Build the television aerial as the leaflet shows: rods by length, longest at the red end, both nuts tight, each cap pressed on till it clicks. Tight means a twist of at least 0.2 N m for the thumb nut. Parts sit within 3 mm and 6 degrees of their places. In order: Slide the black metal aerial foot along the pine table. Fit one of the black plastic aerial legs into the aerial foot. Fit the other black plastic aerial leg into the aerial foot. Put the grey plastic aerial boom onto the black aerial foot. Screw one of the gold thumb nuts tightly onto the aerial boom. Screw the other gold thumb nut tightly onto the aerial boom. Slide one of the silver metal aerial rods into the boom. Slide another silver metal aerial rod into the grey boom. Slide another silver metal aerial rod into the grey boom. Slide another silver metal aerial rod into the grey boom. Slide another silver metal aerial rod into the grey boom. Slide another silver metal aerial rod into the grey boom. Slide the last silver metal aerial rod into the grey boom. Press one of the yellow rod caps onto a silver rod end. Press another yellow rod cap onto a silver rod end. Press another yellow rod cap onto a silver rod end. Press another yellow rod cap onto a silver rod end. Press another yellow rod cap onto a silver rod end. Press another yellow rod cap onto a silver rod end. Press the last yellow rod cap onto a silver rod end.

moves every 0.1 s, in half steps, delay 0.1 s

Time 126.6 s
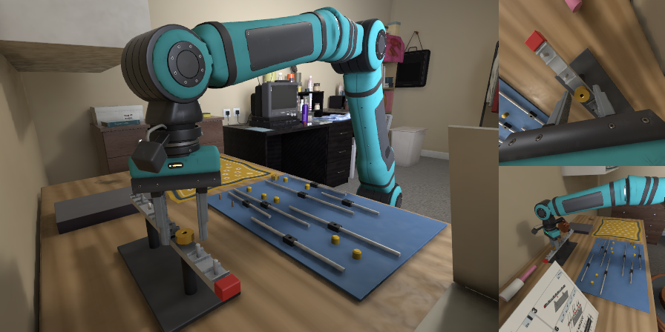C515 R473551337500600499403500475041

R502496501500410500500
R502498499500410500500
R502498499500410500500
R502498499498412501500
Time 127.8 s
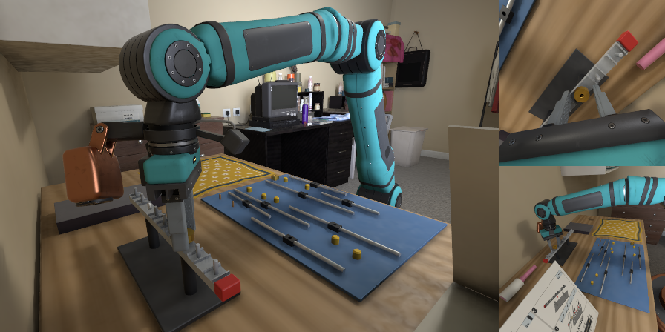C515 R473551337501600500508500400041

R502496501498412501500
R501496502500412500500
R501496502500412500500
R501498502500410500500
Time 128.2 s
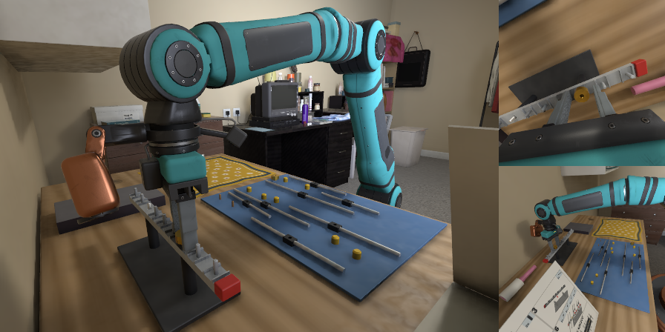C515 R473551337501600500552499414041

R502498501500410500500
R502498501500410500500
R502498499500410500500
R502498499500424500500
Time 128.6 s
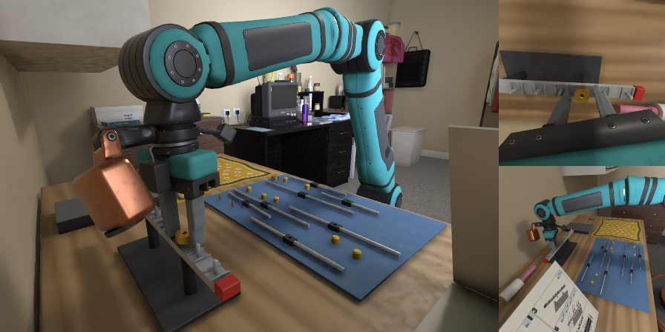C515 R473551337501600500585499447041

hold
R502496501500474500500
hold
hold
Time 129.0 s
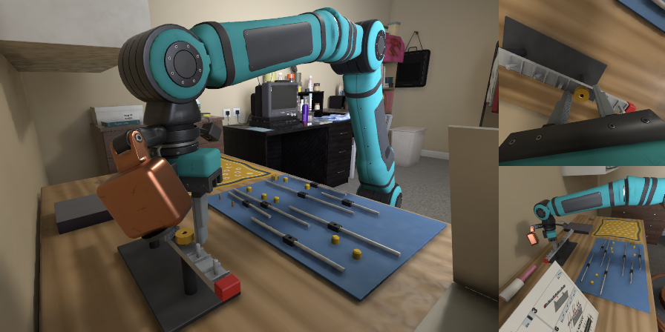C515 R474551337501600501597499477041

hold
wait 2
R502498501500500500497
hold
R502498501500500500497
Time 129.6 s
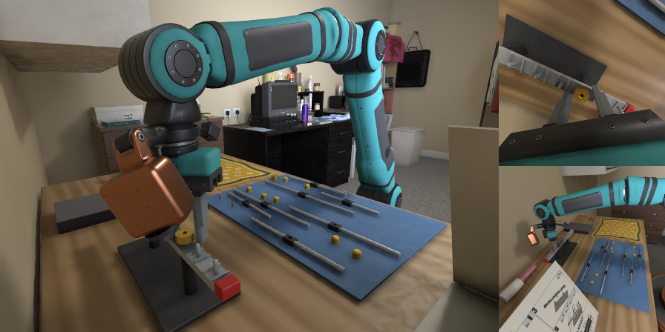C515 R474551337501600501598499478038

R500498500500500500497
R500496500500500500497
R500496500500500500497
R502496501500500500497
